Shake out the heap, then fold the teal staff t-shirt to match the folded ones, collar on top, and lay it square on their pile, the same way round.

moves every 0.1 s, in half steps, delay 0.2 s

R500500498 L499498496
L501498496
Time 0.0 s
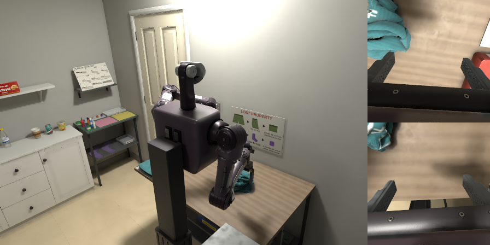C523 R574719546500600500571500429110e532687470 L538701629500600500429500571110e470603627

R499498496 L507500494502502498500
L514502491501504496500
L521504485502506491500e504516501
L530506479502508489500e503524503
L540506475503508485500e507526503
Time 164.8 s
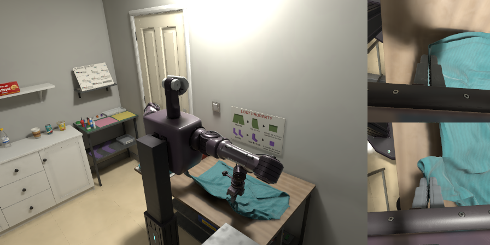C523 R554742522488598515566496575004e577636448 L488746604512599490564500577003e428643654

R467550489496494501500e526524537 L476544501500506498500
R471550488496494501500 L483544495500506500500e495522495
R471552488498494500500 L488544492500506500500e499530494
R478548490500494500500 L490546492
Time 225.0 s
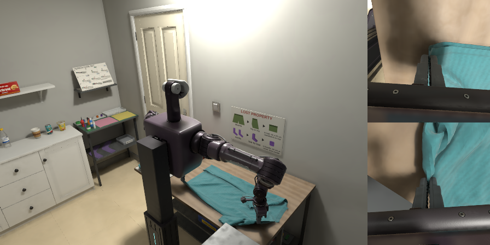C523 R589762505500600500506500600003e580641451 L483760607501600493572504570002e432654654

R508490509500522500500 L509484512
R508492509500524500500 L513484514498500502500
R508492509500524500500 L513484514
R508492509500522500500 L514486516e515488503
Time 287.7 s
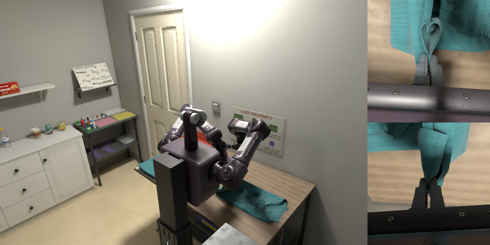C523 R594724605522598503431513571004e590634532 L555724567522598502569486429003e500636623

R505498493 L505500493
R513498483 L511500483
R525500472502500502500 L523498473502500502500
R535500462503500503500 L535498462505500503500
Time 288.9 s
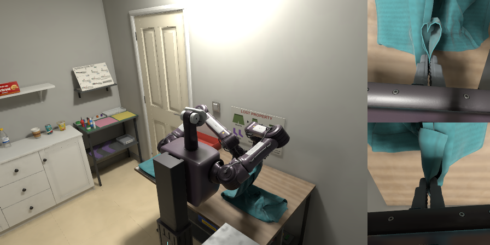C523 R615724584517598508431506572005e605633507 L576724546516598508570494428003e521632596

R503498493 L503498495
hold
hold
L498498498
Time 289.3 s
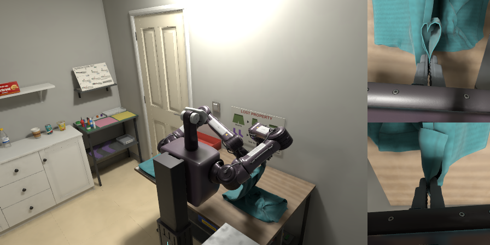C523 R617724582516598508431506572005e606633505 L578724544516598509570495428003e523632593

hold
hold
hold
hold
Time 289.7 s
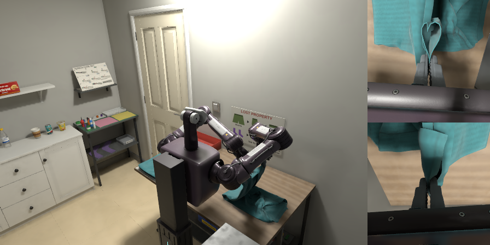C523 R617724582516598508431506572005e606633505 L578724543516598509570495428003e523632593

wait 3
R496498501 L496498501
R495498503 L497498503 B500500498
R493498508502498500500 L495498505500498500500 B500500496
R492498510502496500500 L493500508 B500500494
R488498513500496500500 L494500509500498500500 B500500492
R487498517500496500500 L492498512500496500500 B500500490
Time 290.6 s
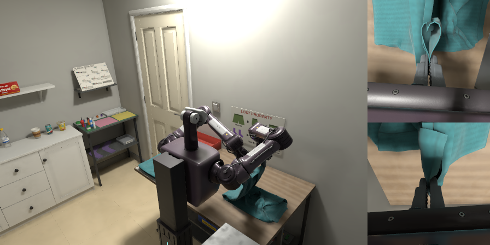C523 R617724582516598509430505571005e606633504 L578724544516598508570495428003e523632594

R486498521500496500500 L491498514500494500500 B500500488
R485498524500496500500 L491498516500494500500 B500500487
R481498526500494500500 L492498518500494500500 B500500485
R480498529500492500500e486498530 L490500519500494500500 B500500484
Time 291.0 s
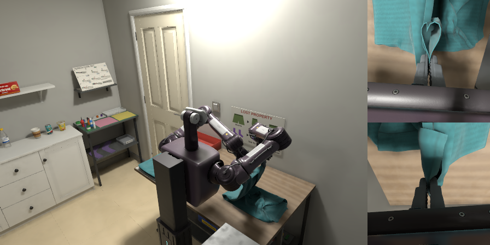C523 R617724582516598508431505572005e604634505 L578724544516598508570495429003e525632595

R480498529500492500500 L488500521500492500500 B500500482
R478496533500492500500 L488498523500492500500 B500500481
R477498536500492500500 L489498525500492500500 B500500480
R475500536502492500500 L487498525500492500500 B500500479
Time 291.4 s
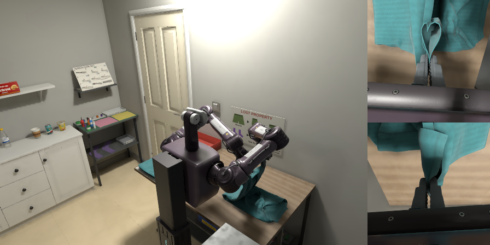C523 R617724582516598508430505571005e601633505 L578724544516598508570495429003e528632597

R475498538502492500500 L487498525500492500500 B500500478
R475498538500490500500 L487498525500490500500 B500500477
R474498540500490500500 L487500527500490500500 B500500477
R474498540500492498500 L488500529500490500500 B500500477
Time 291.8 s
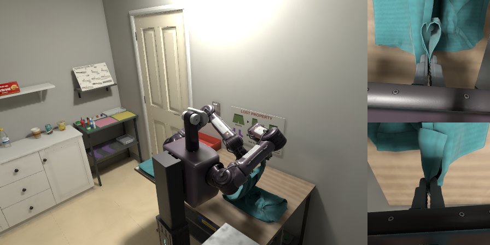C523 R617724582516598509430505571005e598634505 L577724544516598508570495429003e531632599

R474498540500492498500 L485498528500490500500e488496519 B500500477
R474498540500490500500 L485498528502492500500 B500500477
R475498538502490500500 L487498527502492500500 B500500477
R475498536502490500500 L489500525500490500500 B500500477
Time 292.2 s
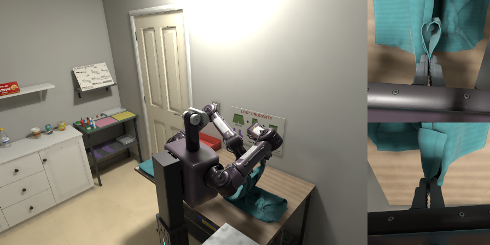C523 R616724583516598508430506571005e594635505 L577724544516598509570495429003e535632600

R475498536500492500500 L489500525500490500500 B500500478
R477500536500492500500 L489498525500492500500 B500500479
R479500535500492500500 L488498523500492500500 B500500480
R480498533500492500500 L488498521500492500500 B500500481
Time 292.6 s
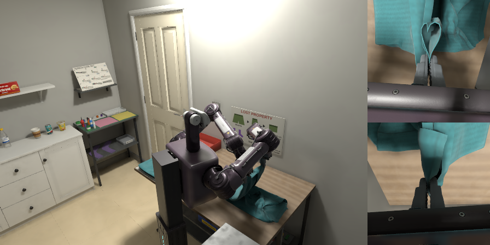C523 R616724582516598508430505571005e590636505 L577724544516598509570495429003e539632602

R480498529500492500500 L490498521500494500500 B500500483
R481498525502494500500 L492500518500494500500 B500500484
R485498524502494500500 L491500516500494500500 B500500486
R486498521500494500500 L492498512500494500500 B500500487
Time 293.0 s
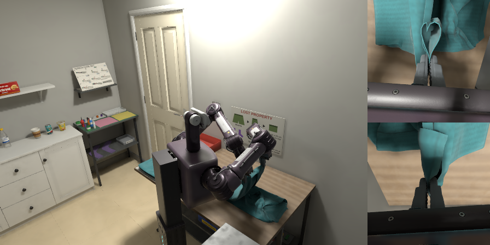C523 R616724583516598509430505571005e587637505 L577724544516598508570495429003e542632603

R487498517 L494498511 B500500489
R488498513500498500500 L494498509500496500500 B500500491
R492498510500496500500 L493498508 B500500493
R493498508 L495500505 B500500495
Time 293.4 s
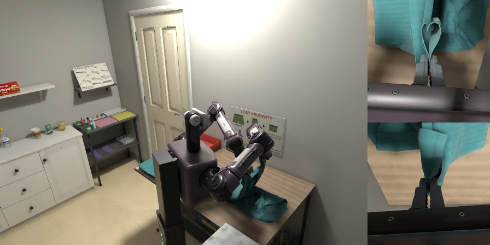C523 R616724583516598508430505572005e585638506 L577724544516598508570495429003e543632604

B500500497
R496500499 L498498498500498500500
hold
hold
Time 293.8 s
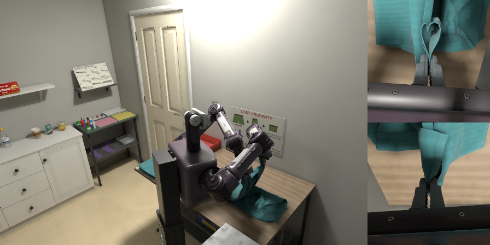C523 R616724583516598508430505571005e584638506 L577724544516598508570495429003e544633604

R500498498
hold
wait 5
B502495500
B507484500
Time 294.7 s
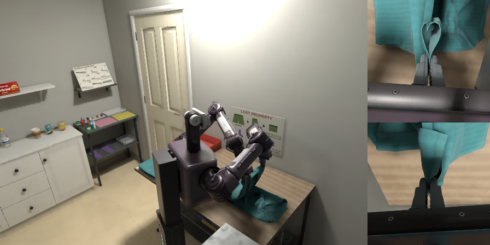C523 R616724583516598508430505571005e584638506 L577724544516598508570495429003e544633604

B511474500
B511473499
B507482499
hold
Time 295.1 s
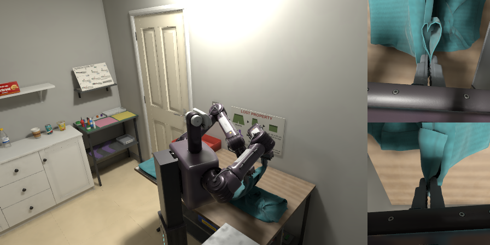C523 R622724577516598508430506571005e591638498 L583724539516598508570494429003e551633597

hold
hold
hold
hold
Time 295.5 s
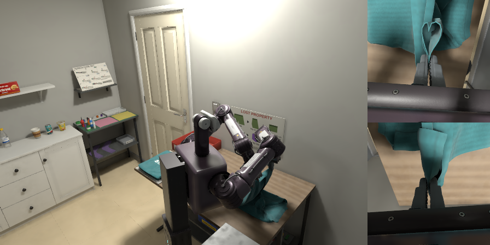C523 R624724574516598508430505571005e592638498 L585724536516598508570495429003e552632596

hold
hold
hold
hold
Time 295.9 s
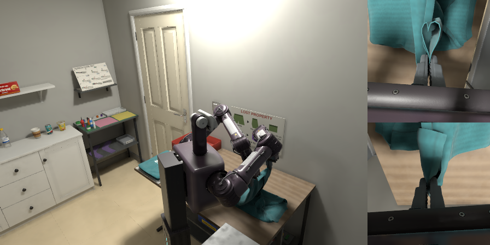C523 R625724574516598508430505572005e592638497 L586724536516598508570495429003e552633596

hold
hold
hold
hold
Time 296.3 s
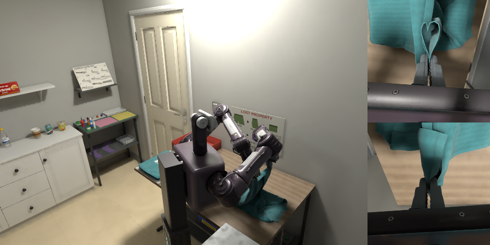C523 R624724574516598508430505571005e592638498 L585724536516598508570495429003e552633596

hold
R501502496 L499502496
R504506491502500502500 L502508491502500502500e503490483
R509514486505500503500 L507516486503500503500e505482466
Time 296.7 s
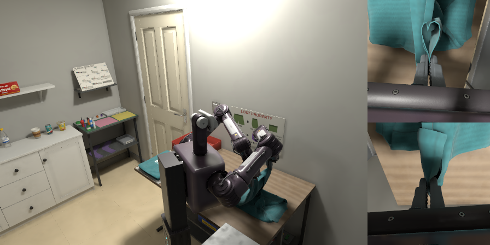C523 R625724574516598508430505571005e592638497 L585724536516598508570495429003e552633596

R514520481505500505500 L512522479505502503500e509484455
R519526475505500505500 L515528476505502505500e514490448
R519532475507500505500 L515532476506500507500e521504446
R518534478508502507500 L515532476507500505500
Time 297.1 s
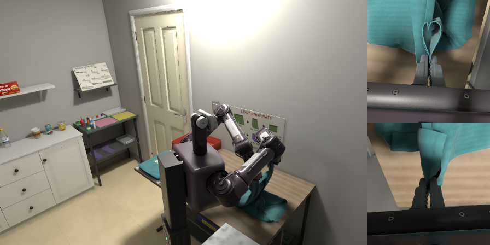C523 R627728571513599511430501571005e596640493 L587728533513598511570499428003e554629586

R518534478506502507500 L514534479507502505500
R516534480505500505500 L512536479505502505500
R514536481507500505500 L512538481505500505500
R515538483 L512538481505500503500
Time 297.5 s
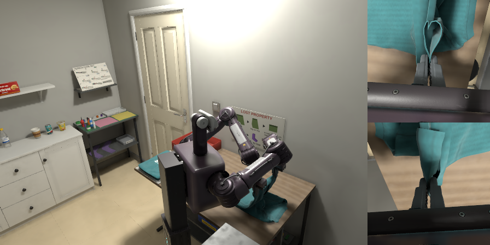C523 R632736566509598516431495572005e602645487 L591736528509598516569506428003e560633575

R515538483505500503500 L510538481503500503500e522536471
R513538485505500503500 L509538484503500503500e521540473
R513540485505500503500 L509540486e518536468
R512542487503500503500 L507542486504500501500
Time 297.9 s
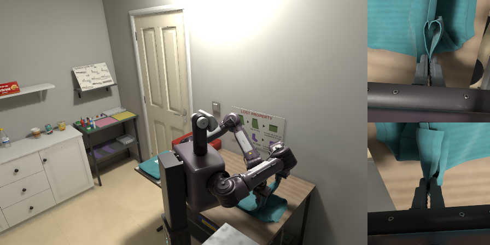C523 R636745562506598520431490572004e605651482 L594745523505598519569510428003e564641568

R510542490503500503500 L507542486503500503500
R506542491502500502500 L506542489e514542481
R506540491 L504542491500500500500e517554492
R505540493 L505538493e516556497
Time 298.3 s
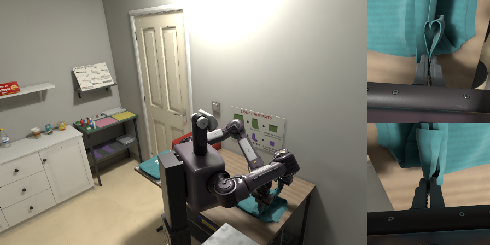C523 R639754560503598522431486571004e607657481 L597755520503598521569514429003e567648561

R503534497 L503532495e512550499
R500522498 L500522498e508536498
R498512498 L498514498e504524501
R498504498
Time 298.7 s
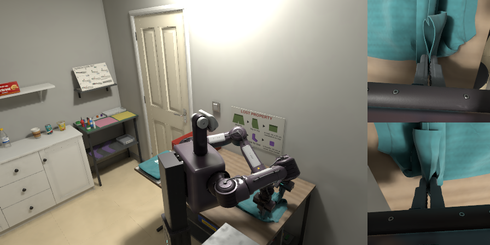C523 R640763558503598522431486571004e608661482 L598763519503598522569514429003e570658561

hold
R498498500
hold
hold
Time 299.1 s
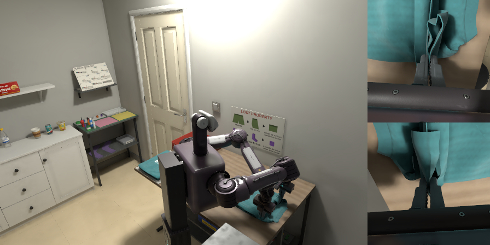C523 R640764558503598522431486571004e608662482 L598764518503598522569514429003e570660562

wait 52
Le503514503
Le504528511
R498500500500500500523 L498500500500500500525e504532511
R498502500 L498502502e503528505
R498504500 L498506500e502524502
